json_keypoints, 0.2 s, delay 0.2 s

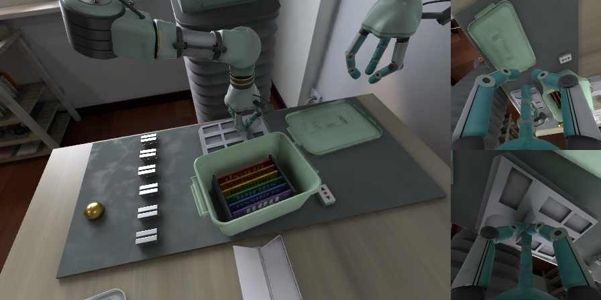R 393 -37 80, 0 0 -100, -3 -100 0, 1, tips 0 -11 145, 6 5 144, -5 5 143. L 495 222 261, 0 0 -100, 99 12 0, 23, tips 0 20 146, 17 -10 146, -17 -10 146. Base. Camera 863 -173 554, -64 10 -76, 24 97 -7
{"right": {"points": [393.1, -36.9, 200.5, 392.9, -26.5, 80.5, 392.2, -47.8, 80.5], "thumb": [0.0, -11.3, 145.3], "index": [5.9, 4.6, 143.6], "middle": [-5.4, 4.7, 143.3]}, "left": {"points": [494.8, 222.4, 380.6, 516.7, 225.0, 260.6, 473.5, 219.9, 260.5], "thumb": [0.0, 19.6, 146.4], "index": [17.3, -9.5, 146.3], "middle": [-17.2, -9.8, 146.4]}, "base": [0.0, 0.0, 0.000]}

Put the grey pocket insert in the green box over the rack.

{"right": {"points": [392.0, -36.5, 225.1, 391.8, -26.8, 105.1, 391.1, -46.8, 105.2], "thumb": [0.0, 0.7, 138.3], "index": [-6.2, -3.4, 134.5], "middle": [5.6, -3.3, 135.3]}, "left": {"points": [494.6, 222.1, 380.7, 516.5, 224.8, 260.8, 473.4, 219.7, 260.6], "thumb": [0.0, 19.5, 145.6], "index": [17.2, -9.6, 146.3], "middle": [-17.2, -10.0, 146.4]}, "base": [-0.1, 0.0, 0.000]}
